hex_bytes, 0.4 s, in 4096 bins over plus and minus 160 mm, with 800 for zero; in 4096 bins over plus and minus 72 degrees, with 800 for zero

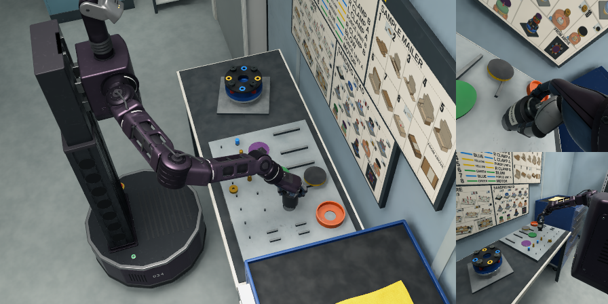R 101 1478 1000, 0 100 0, 100 0 -6, 45, tips 12 11 105, 20 68 105, 5 68 105, -9 36 47, -18 35 43. Base. Camera 1577, -5 78 62, 100 7 0

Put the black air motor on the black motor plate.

80C7F3794800800800A05800800800800800800800800800800800800800800800800800800
